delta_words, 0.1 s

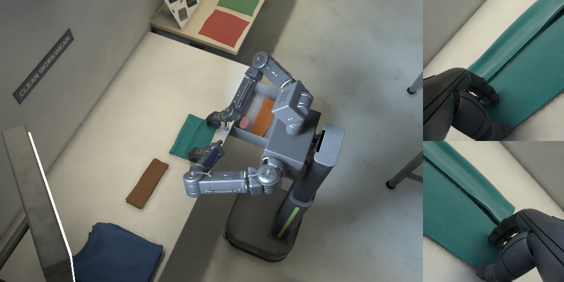R 65 1822 1114, -3 100 1, -92 -3 39, 35, tips 13 16 104, 17 63 106, 3 63 105, -11 64 102, -23 65 92. L -17 1825 920, -3 100 1, 92 3 -39, 35, tips 13 -15 105, 18 -63 106, 4 -63 105, -11 -64 102, -23 -65 92. Base. Camera 2641, 3 87 49, 100 -3 0

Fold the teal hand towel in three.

R down 4 close 1t500500500i500500500m500500500r500500500l500500500 L left 1 down 3 away 1 tipaway 0 close 1t500500500i500501500m500500500r500500500l500500500 B500500500
